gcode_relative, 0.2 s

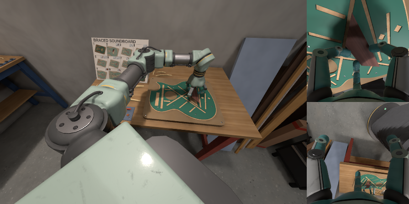R 332 -302 219, 0 1 -100, -35 94 1, 142, tips 0 -82 147, 71 41 147, -71 41 147. L 595 208 52, 6 -3 -100, 62 -78 7, 42, tips 0 37 135, 19 -16 131, -19 -16 131. Base. Head 45 50. Camera 81 52 530, 45 46 -77, 71 -71 0

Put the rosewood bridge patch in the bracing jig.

T1 G91 G1 X-0.3 Y0.5 Z0.3
T2 G91 G1 X-0.9 Y0.9 Z-6.2 A-0.1 B-0.3 C-0.4 S26.4
